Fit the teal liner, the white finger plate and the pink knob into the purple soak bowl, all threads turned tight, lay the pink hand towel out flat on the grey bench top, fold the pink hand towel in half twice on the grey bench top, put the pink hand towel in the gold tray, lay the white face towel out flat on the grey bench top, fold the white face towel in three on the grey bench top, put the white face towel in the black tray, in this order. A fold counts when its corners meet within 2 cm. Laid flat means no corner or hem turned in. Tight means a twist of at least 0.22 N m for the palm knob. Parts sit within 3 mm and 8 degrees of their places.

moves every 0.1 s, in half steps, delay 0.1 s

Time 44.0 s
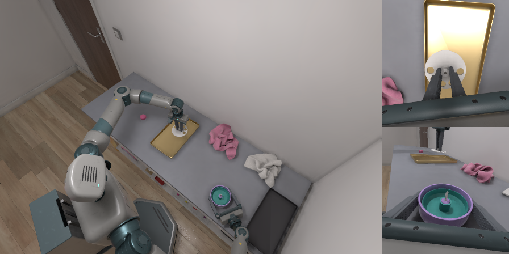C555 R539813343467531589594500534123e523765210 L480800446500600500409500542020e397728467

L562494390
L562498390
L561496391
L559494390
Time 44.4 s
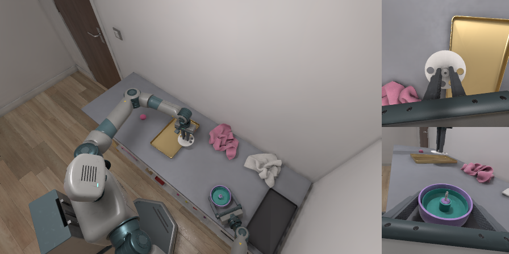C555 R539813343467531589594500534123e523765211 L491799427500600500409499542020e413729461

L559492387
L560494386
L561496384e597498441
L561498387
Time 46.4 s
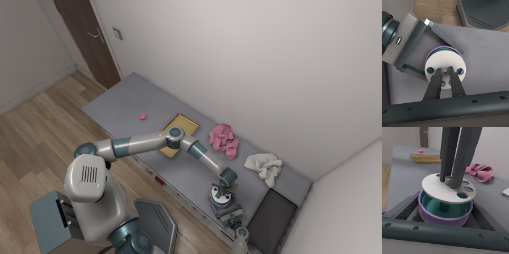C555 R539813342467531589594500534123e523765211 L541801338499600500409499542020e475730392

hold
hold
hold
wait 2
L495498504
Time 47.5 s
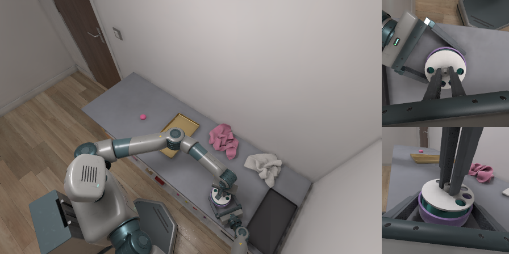C555 R539813343467531589594500534123e523765211 L541803338500600500409500542020e475731392

L494496501
hold
L494498501
L494500501
L496504499
L496504499
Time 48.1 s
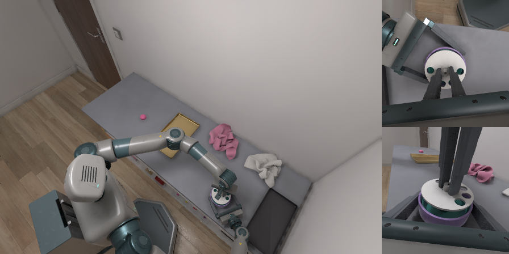C555 R539813343467531589594500534123e523765211 L540803338500600500409500542020e475731392

L496504502
L496502502
L496500502
hold
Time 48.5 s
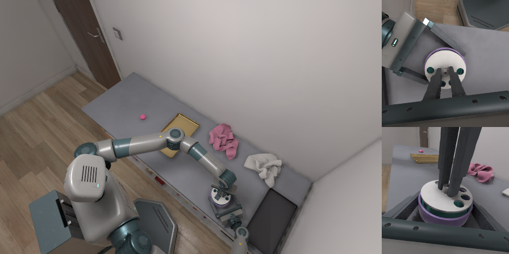C555 R539813343467531589594500534123e523765211 L540804338500600500409500542020e475732392

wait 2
L497502501
L497506501
L497508501
L497506501
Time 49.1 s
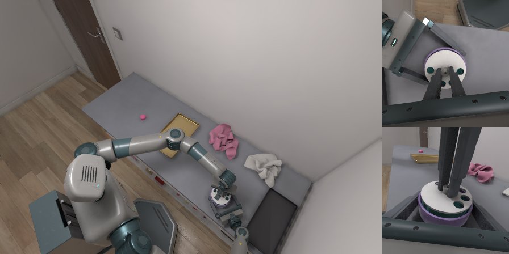C555 R539813343467531589594500534123e523765211 L540805338500600500409500542020e475733392

L496504502
hold
hold
hold
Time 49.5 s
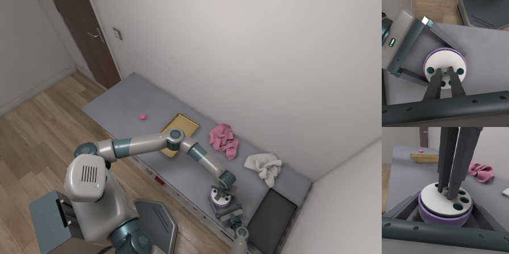C555 R539813343467531589594500534123e523765211 L540806338500600500409500542020e475733392

L497500501
L496502499
L496508499
L496510499
L496512502
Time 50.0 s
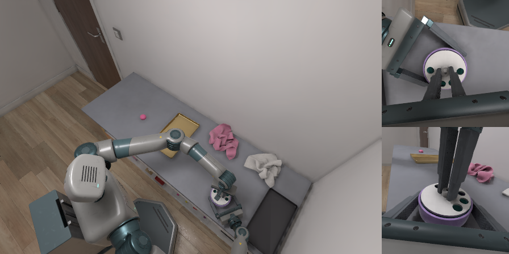C555 R539813343467531589594500534123e523765211 L540807338500600500409500542020e475734392

L496512502
L496514502
L497514501
L497510501
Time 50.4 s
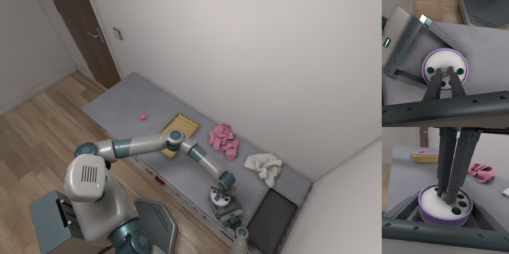C555 R539813343467531589594500534123e523765211 L540810338500600500409500542020e474735392

L497512501
hold
hold
L497506501500500500516
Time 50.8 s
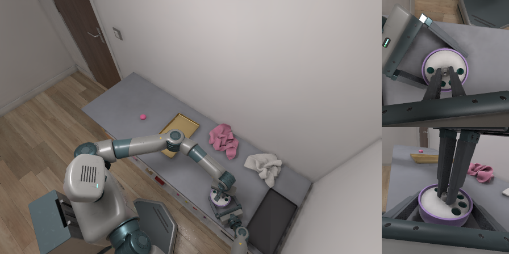C555 R539813343468531589594500534123e523765211 L540810338500600500409500542020e475735391

L497502501
L497500501
hold
hold
hold
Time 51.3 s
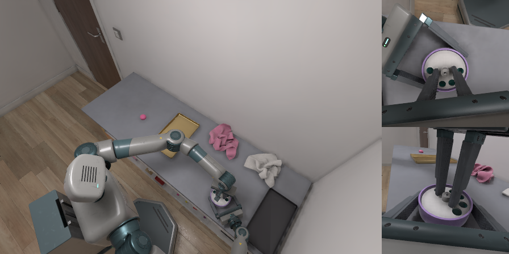C555 R539813343467531589594500534123e523765211 L540810338500600500409500542036e475735392

hold
L496476502500500500505
L495452504
L486428513501496498500
L473424525501490498500
L451444549500482500500
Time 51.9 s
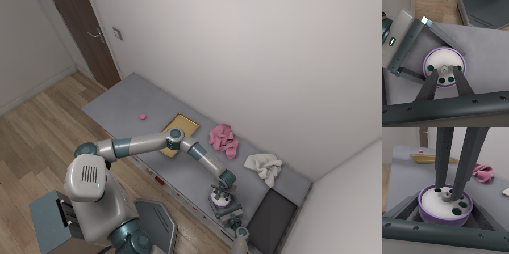C555 R539813343467531589594500534123e523765211 L540802339500600500409500541041e474729395

L434468571499474502503
L421488589499468502500
L414494596500466500500
L411498597500464500500
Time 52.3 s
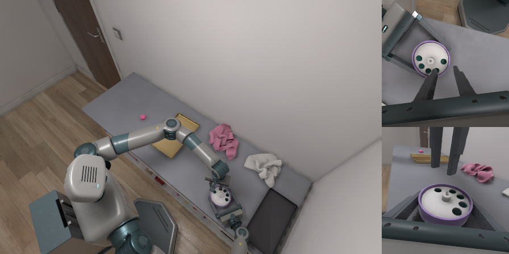C555 R539813343467531589594500534123e523765211 L529796351501600500403501526044e466728414

L411500594499464502503
L412500595499464502500
L411498597501464503500
L412498599501464503500
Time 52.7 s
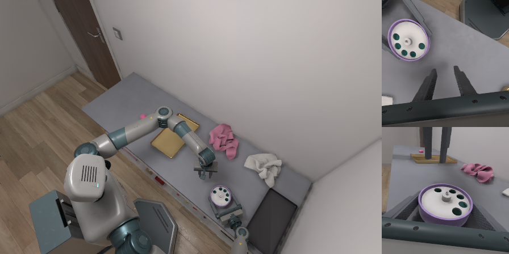C555 R539813343467531589594500534123e523765211 L514796368501600500400501505047e453728432

L413498598501464503503
L413500598499466502500
L414500596499466502500
L413500598499466502500
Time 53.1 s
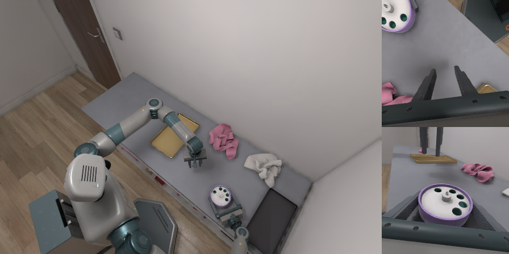C555 R539813343467531589594500534123e523765211 L499796385501600500401501484050e437729448

L414500596501464503503
L414498596502464501500
L415498594500464500500
L415500592500466500500
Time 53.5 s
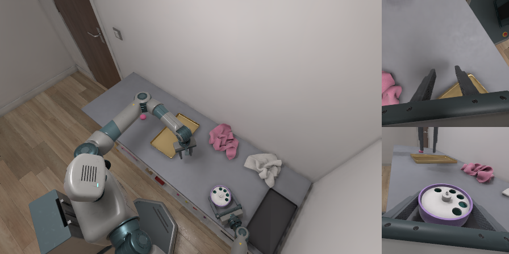C555 R539813343467531589594500534123e523765211 L485796402501600500407501463053e418729459

L413504591499466502504
L414504589501466503500
L415502592502464501500
L413500593500464500500
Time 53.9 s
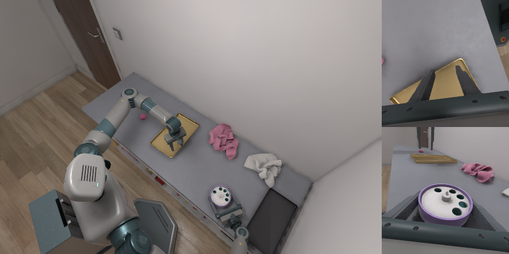C555 R539813343467531589594500534123e523765211 L470797418500600500417500444057e397729466

L411500597500464500503
L410500598500466500500
L412498599502466501500
L413498598502466501500
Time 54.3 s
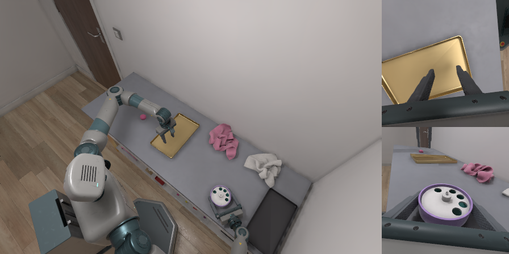C555 R538813343467531589594500534123e523765211 L455797435501600500431500428060e374729469

L414498596500464500503
L414498596500464500500
L413498593500464500500e400486487
L413500593502466501500
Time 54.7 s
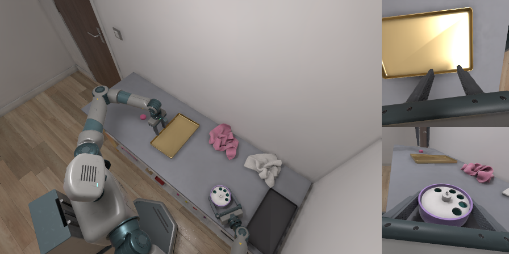C555 R538813343467531589594500534123e523765211 L440797452501600500448500414063e354727468

L413500593502466501503
L413500593502466501500
L413500593500464500500
L411500594500464500500
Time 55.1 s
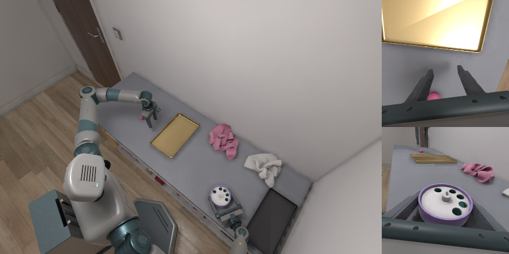C555 R538813343467531589594500534123e523765211 L425797468500600500467500405066e338725464

L411500597500464500503
L415502594502466501500
L421510589502468501500
L436522568502474501500
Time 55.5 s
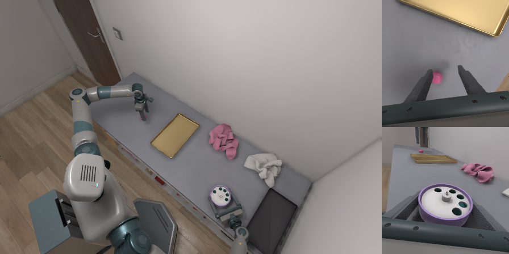C555 R538813343467531589594500534123e523765211 L410798485500600499488499401069e328724460

L454534549503480499500
L472542527
L485540514502494501504
L494528505
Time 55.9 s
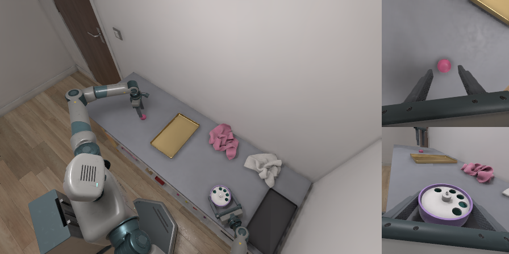C555 R538813343467531589594500534123e523765211 L403804494500600500499500400069e325725459

hold
L498502499501500498497
hold
hold
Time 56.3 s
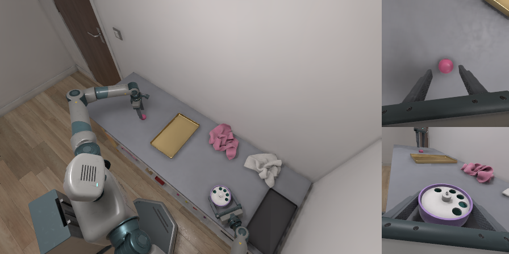C555 R538813343467531589594500534123e523765211 L402807494500600500500500400070e326725459

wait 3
L501498498
L502498497
L503498495
hold
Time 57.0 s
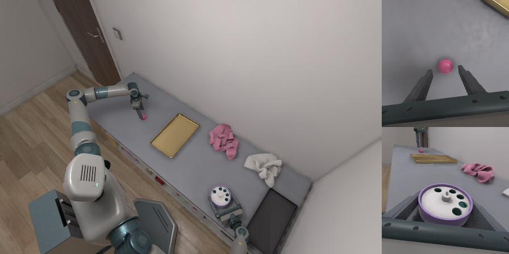C555 R538813343467531589594500534123e523765211 L403807494500600500500500400070e326725459

hold
hold
L498512499500500500497
L498526499500500500495
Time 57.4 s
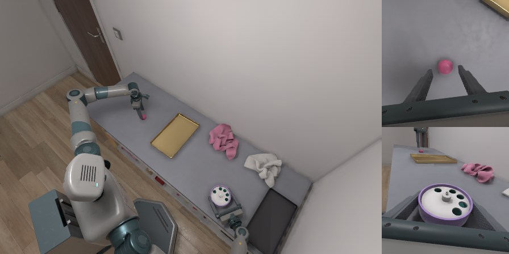C555 R538813343467531589594500534123e523765211 L403808494500600500500500400070e326725459

L498538499500500500505
L498540499500500500490
L497540498500500500496
L497538498
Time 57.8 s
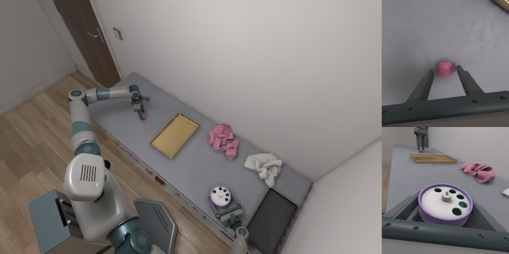C555 R538813343467531589594500534123e523765211 L403815494500600500500500400062e327727460

L497526498
hold
hold
hold
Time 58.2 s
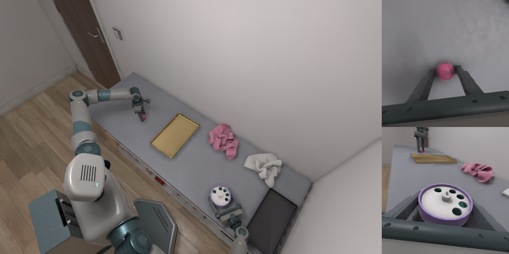C555 R538813343467531589594500534123e523765211 L403818494500600500500500400062e328728460

L499498497
hold
hold
L498498499500500500474
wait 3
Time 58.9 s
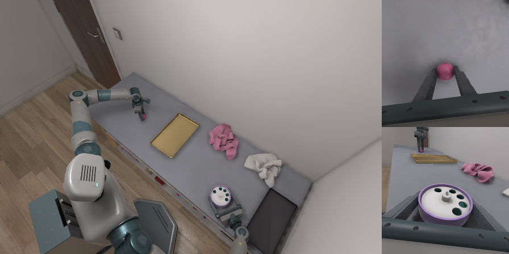C555 R538813343467531589594500534123e523765211 L403818494500600500500500400046e328728460

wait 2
L499474497
L499448497
L504422491501498498500
L515414479500492500500
L539432454500484500500
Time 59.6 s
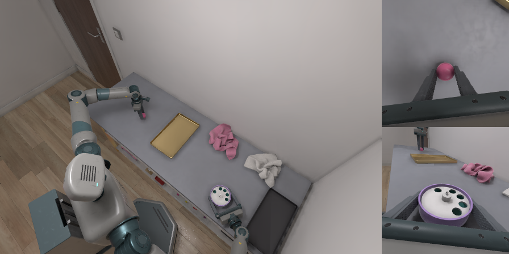C555 R538813343467531589594500534123e523765211 L403810493501600500501500400046e326725459

L562460431500476500500e536498518
L575484413500470500500
L577494407500468500500
L577496403500466500500
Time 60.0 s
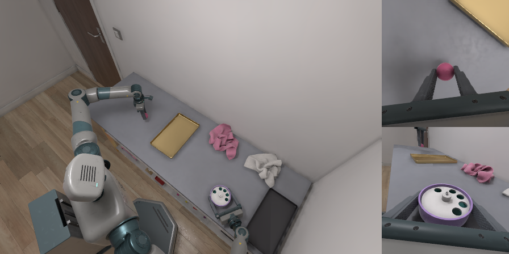C555 R538813343467531589594500534123e523765211 L414803481500600501516501401046e332726462

L580494402498466499500e571508525
L581492400498466499500
L582490403498466499500
L582492403498466499500
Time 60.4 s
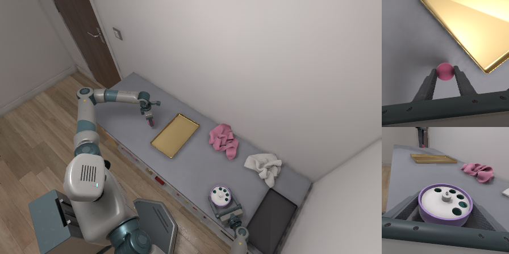C555 R538813343467531589594500534123e523765211 L428802465500600501536501407046e345727466

L582492406498466499500e601510519
L584494407500466500500
L585492406500466500500
L585492406500466500500
